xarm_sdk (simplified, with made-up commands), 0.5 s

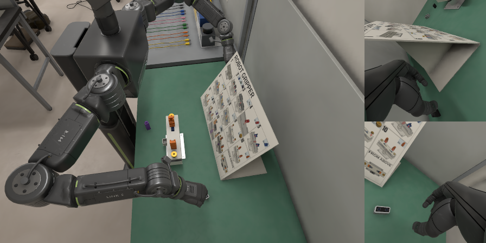R 358 -441 202, 0 -1 -100, 100 1 0, 19, tips 13 17 104, 13 62 105, 5 37 62, -9 34 55, -18 32 50. L 497 251 135, 18 1 -98, -13 99 -2, 20, tips 13 -16 104, 12 -62 105, 6 -36 62, -8 -34 55, -18 -33 50. Base. Camera 377 -622 912, -10 55 -83, 99 9 -7
right.set_servo_cartesian([358.4, -441.3, 202.0, -180.0, 0.3, 90.6])
right.set_gripper_position(205)
right.move_thumb(13.0, 17.1, 104.3)
right.move_index(12.8, 61.7, 105.4)
right.move_middle(5.4, 36.6, 62.3)
right.move_ring(-8.5, 34.3, 55.2)
right.move_little(-18.1, 32.4, 49.9)
left.set_servo_cartesian([496.5, 250.8, 134.8, -179.0, 10.6, -172.4])
left.set_gripper_position(211)
left.move_thumb(12.5, -16.4, 104.1)
left.move_index(12.5, -61.9, 104.9)
left.move_middle(5.6, -36.1, 61.9)
left.move_ring(-8.5, -34.2, 55.0)
left.move_little(-18.1, -32.6, 49.6)
base.move(0.0, 0.0, 0.0)

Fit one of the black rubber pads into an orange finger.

right.set_servo_cartesian([358.4, -441.6, 201.9, -180.0, 0.3, 90.6])
right.set_gripper_position(204)
right.move_thumb(12.9, 17.4, 104.1)
right.move_index(12.8, 61.5, 105.4)
right.move_middle(5.3, 36.1, 61.9)
right.move_little(-17.9, 32.4, 49.8)
left.set_servo_cartesian([586.0, 246.6, 74.4, -179.7, 13.9, -164.3])
left.move_thumb(12.4, -15.8, 104.1)
left.move_index(12.4, -62.3, 105.0)
left.move_middle(5.6, -36.1, 62.0)
left.move_ring(-8.5, -34.2, 54.8)
left.move_little(-17.5, -32.8, 48.8)
